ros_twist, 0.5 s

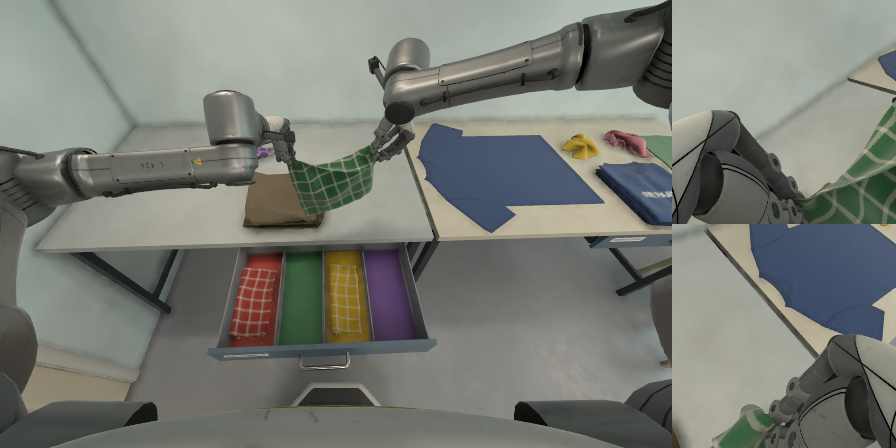R 699 -104 1147, 2 48 -88, 46 -79 -41, 0, tips 17 42 135, 26 54 136, 6 54 135, -12 51 131. L 654 125 1155, 16 -13 -98, -98 9 -18, 0, tips 17 -44 135, 25 -54 136, 6 -51 135, -11 -51 132. Base. Head 0 52. Camera 131 8 1551, 62 0 -79, 0 -100 1

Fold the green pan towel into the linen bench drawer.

right_twist: {linear: {x: 0.000, y: -0.006, z: -0.002}, angular: {x: 0.01, y: 0.01, z: 0.00}}
right_gripper: {position: 0.000}
right_thumb: {thumb_x: 0.000, thumb_y: 0.000, thumb_z: 0.000}
right_index: {index_x: 0.000, index_y: 0.000, index_z: 0.000}
right_middle: {middle_x: 0.000, middle_y: 0.000, middle_z: 0.000}
right_ring: {ring_x: 0.000, ring_y: 0.000, ring_z: 0.000}
left_twist: {linear: {x: 0.000, y: -0.005, z: 0.000}, angular: {x: 0.00, y: 0.00, z: 0.00}}
left_gripper: {position: 0.000}
left_thumb: {thumb_x: 0.000, thumb_y: 0.000, thumb_z: 0.000}
left_index: {index_x: 0.000, index_y: 0.000, index_z: 0.000}
left_middle: {middle_x: 0.000, middle_y: 0.000, middle_z: 0.000}
left_ring: {ring_x: 0.000, ring_y: 0.000, ring_z: 0.000}
cmd_vel: {linear: {x: 0.077, y: -0.246}, angular: {z: 0.059}}
head: {pan: 0.00, tilt: 0.00}
